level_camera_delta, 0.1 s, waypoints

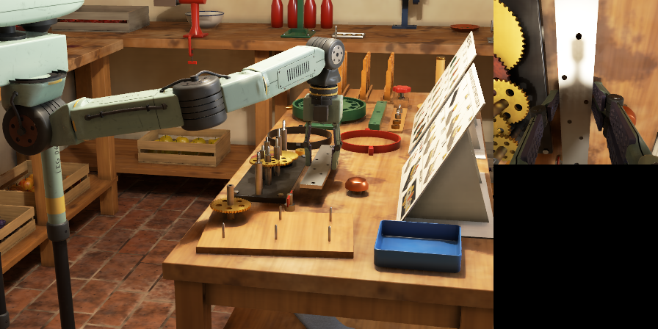R 166 545 1819, -1 100 0, 97 1 -23, 48. Base. Camera 603, 0 29 96, 100 1 0

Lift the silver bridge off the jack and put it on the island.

R504534498500500499490 B500500500
